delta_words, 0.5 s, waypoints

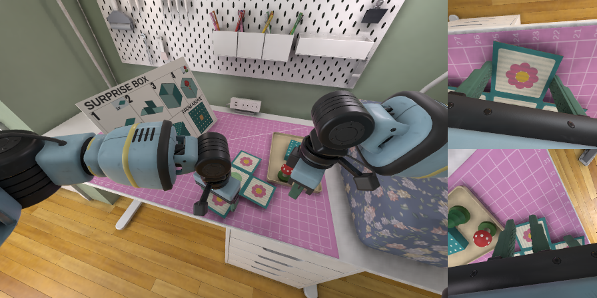R 181 357 212, 0 100 0, -61 0 -79, 22. L -12 445 234, 5 100 7, -84 0 55, 86. Base. Camera 467, 0 71 70, 100 0 0

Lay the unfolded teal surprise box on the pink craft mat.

R left 10 down 14 away 3 ccw 5 L down 7 tipaway 0 close 6 B500500500
